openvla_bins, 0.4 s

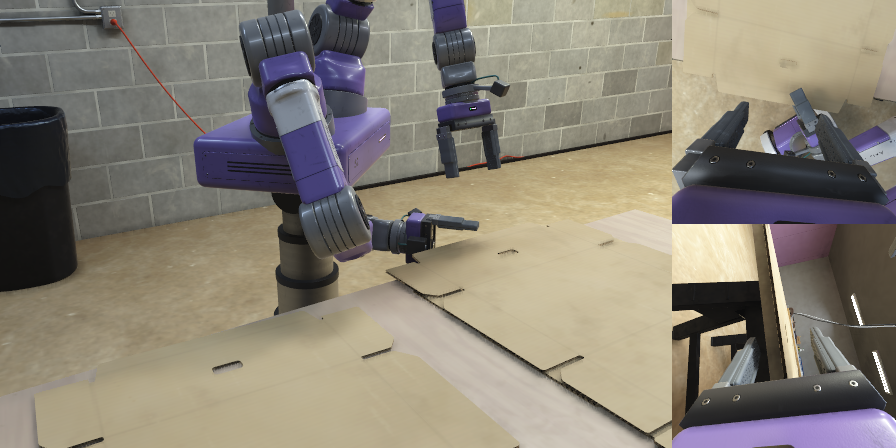R 258 41 1179, 93 11 -36, -2 -94 -35, 71. L 261 -108 1172, 18 98 8, -86 20 -47, 94. Camera 1267, -2 -94 -35

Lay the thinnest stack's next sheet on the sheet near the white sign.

117 129 125 128 124 126 208 128 128 128 128 128 128 255
